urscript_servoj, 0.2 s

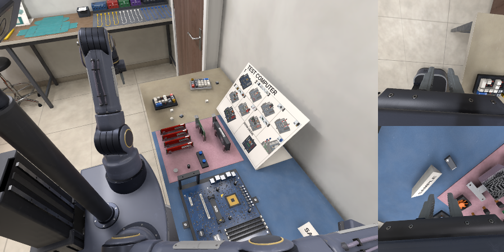R joints 12 56 4 40 -17 90 32, 607 -335 95, -15 12 -98, -64 -77 0, 28. L joints 68 16 -22 79 6 66 0, 101 679 133, 0 0 -100, 100 -1 0, 29. Torso joints 505. Base. Camera 199 -317 770, 19 64 -74, 95 -31 -2
servoj([0.2157, 0.9724, 0.0611, 0.7040, -0.2973, 1.5749, 0.5593]) # right
rq_move(191) # right
servoj([1.1841, 0.2762, -0.3834, 1.3762, 0.1045, 1.1593, -0.0010]) # left
rq_move(189) # left
set_torso([0.505])
set_base([0.000, 0.000, 0.0000])

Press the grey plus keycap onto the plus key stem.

servoj([0.2739, 1.0632, 0.0402, 0.5259, -0.2570, 1.6146, 0.6431]) # right
